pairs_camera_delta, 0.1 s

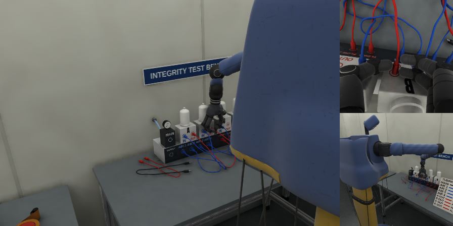R 263 105 1664, 0 92 40, -84 22 -49, 13, tips 0 -19 159, 15 17 159, -15 17 160. Base. Camera 799, -6 -94 -32

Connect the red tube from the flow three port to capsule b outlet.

position x=+0 y=+0 z=+0 grip=+8 thumb thumb_x=+0 thumb_y=-3 thumb_z=+0 index index_x=+0 index_y=+4 index_z=+0 middle middle_x=+0 middle_y=+4 middle_z=+0
